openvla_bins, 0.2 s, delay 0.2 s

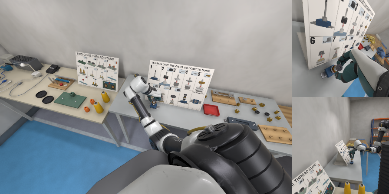R 56 15 767, 0 64 77, 93 -28 23, 25, tips 15 25 124, 24 64 126, 6 66 126, -10 40 66, -21 39 60. Base. Head -32 50. Camera 688, 0 -64 -77

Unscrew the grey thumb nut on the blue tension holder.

128 128 128 128 128 128 12 129 134 126 127 123 127 128 125 127 128 128 128 128 128 127 128 128 128 128 128
